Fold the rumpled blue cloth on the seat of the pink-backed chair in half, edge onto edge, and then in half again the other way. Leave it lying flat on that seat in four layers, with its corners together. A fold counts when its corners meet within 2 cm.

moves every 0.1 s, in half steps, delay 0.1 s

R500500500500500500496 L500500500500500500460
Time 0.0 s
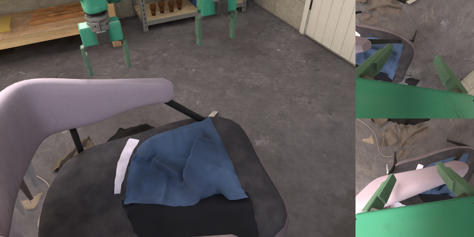C540 R437621450500600500595500532104e436584541 L520616479500600500595500532104e545581566

R507498503500498500500 L505502503500504500460
R518498506500494500500 L512506506498512500460
R533496509498490502500e497508505 L521514510498520500500e504506509
R544494513498486502500 L528518514498528498460
R551492515498482502500 L532518515496534499460
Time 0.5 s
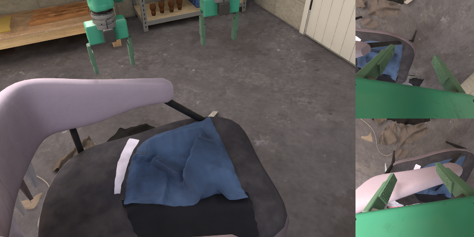C540 R443620452499600499592502538100e435585543 L524619481500600499598500519086e546583569

R553490517498482502500 L532520515496536501460
R553492515498482502500 L534522515498534498463
R552490513498482502500 L532520515496534499500
R555492514498482502500 L532520515496534501500
R558496513499480504500 L532518515498534500500
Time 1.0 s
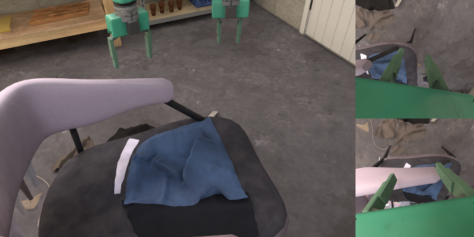C540 R456617456496600497585505552100e434585544 L532623485499600495599500489046e547588576

R567498514499474504500 L530518516498536498500
R574498510497472503500 L530518514496536501500
R576500509497472503500 L530518514496534501500
R576500509497472503500 L528518514496534501500
R576500509495470503500 L528518514498534500500
